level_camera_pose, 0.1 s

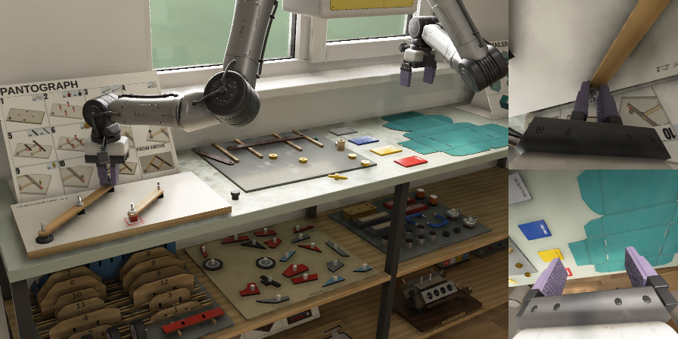R 549 411 1808, 0 100 0, 87 0 50, 94. L -347 546 1257, 0 100 0, -100 0 0, 16. Base. Camera 600, 1 38 93, 100 -2 0
R637603702500600500587500550094 L413637564500600500400500500016 B500500500

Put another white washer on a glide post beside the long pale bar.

L413637564500600500400500500028
